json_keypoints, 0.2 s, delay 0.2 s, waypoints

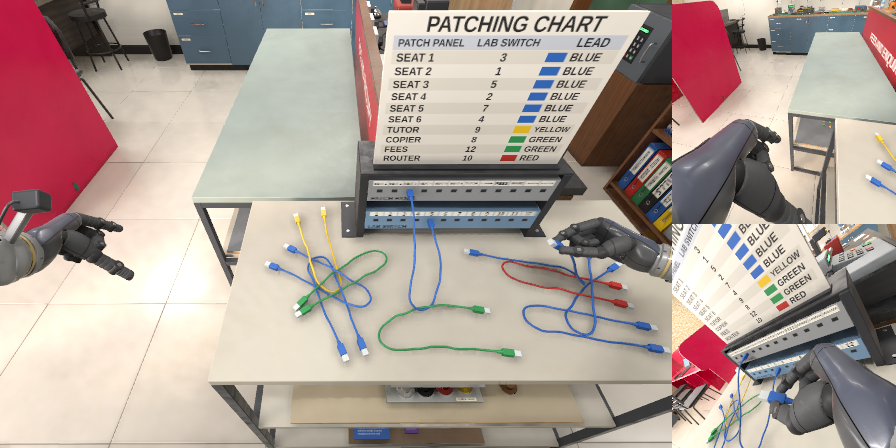R 505 -436 1015, -1 96 -28, 100 1 0, 3, tips 16 34 124, 16 57 125, 7 45 63, -10 43 56, -22 41 51. L 456 367 1061, 28 -45 -85, -85 -53 0, 72, tips 15 12 123, 15 -106 124, 6 -44 74, -10 -40 66, -21 -39 60. Base. Head 0 47. Camera 113 -1 1494, 68 0 -73, 0 -100 0
{"right": {"points": [506.5, -550.9, 1048.2, 493.7, -435.7, 1015.0, 516.2, -435.4, 1014.9], "thumb": [16.0, 33.6, 124.1], "index": [15.9, 57.3, 125.4], "middle": [6.5, 45.0, 63.0], "ring": [-9.9, 43.0, 55.8], "little": [-21.7, 41.4, 50.8]}, "left": {"points": [422.6, 421.1, 1163.0, 417.5, 342.9, 1061.2, 495.4, 391.6, 1061.3], "thumb": [15.1, 12.3, 123.0], "index": [15.4, -105.5, 123.8], "middle": [6.1, -43.6, 74.1], "ring": [-10.1, -40.2, 66.5], "little": [-21.3, -39.2, 60.0]}, "base": [0.0, 0.0, 0.000], "head": [-0.001, 0.820]}

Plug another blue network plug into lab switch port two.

{"right": {"points": [497.2, -574.1, 1101.4, 505.0, -454.1, 1095.1, 524.8, -457.1, 1094.9], "thumb": [17.1, 46.5, 120.0], "index": [17.9, 44.1, 120.4], "middle": [6.5, 45.0, 62.9], "ring": [-10.1, 43.2, 55.6], "little": [-20.9, 40.5, 51.5]}, "left": {"points": [422.6, 421.6, 1162.6, 417.6, 343.2, 1061.0, 495.3, 391.9, 1061.0], "thumb": [15.0, 12.0, 123.1], "index": [15.4, -105.6, 123.9], "middle": [5.9, -43.3, 74.9], "ring": [-10.2, -39.3, 67.6], "little": [-21.1, -39.2, 60.1]}, "base": [0.3, 0.0, 0.001], "head": [-0.004, 0.819]}
